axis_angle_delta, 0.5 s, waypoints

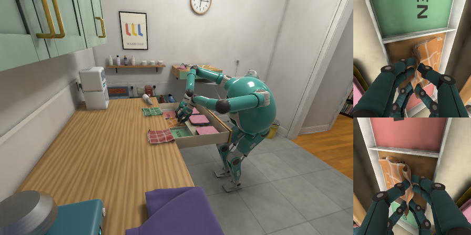R 583 -121 803, 44 15 -89, -89 -10 -45, 1, tips 0 -12 146, 12 4 148, -12 7 147. L 583 -44 803, 43 -15 -89, 89 -10 45, 0, tips 0 17 146, 12 -1 147, -12 0 147. Base. Camera 940 1108 1433, -24 -86 -44, -97 25 3

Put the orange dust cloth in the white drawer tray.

right position: -0.5 0.1 -0.1; rotation: 0.68 0.02 0.73 0.7; gripper: 0.0; thumb: 0.0 2.2 -1.1; index: 0.0 -1.9 -1.0; middle: 0.0 -1.7 -0.9
left position: -0.4 0.1 -0.1; rotation: -0.01 0.13 -0.99 0.5; gripper: 0.0; thumb: 0.0 -2.0 -0.9; index: 0.0 1.6 -0.9; middle: 0.0 1.5 -0.8
base: 0.0 0.0 0.0
